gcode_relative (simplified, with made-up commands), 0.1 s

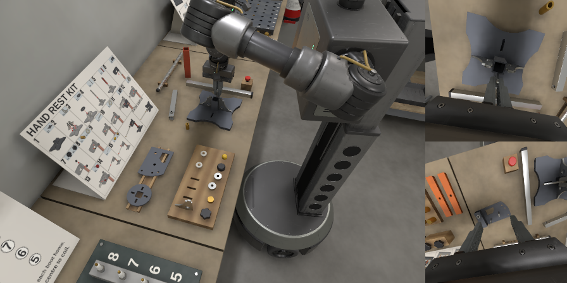R 389 -300 190, 0 0 -100, 19 98 1, 60. L 398 -70 74, 0 0 -100, 97 -24 0, 5. Base. Camera 351 769 771, 5 -64 -77, -100 -9 1

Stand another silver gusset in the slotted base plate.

T2 G91 G1 X-0.2 Y0.6 Z-1.4 A0.0 B0.0 C0.0 S0.0
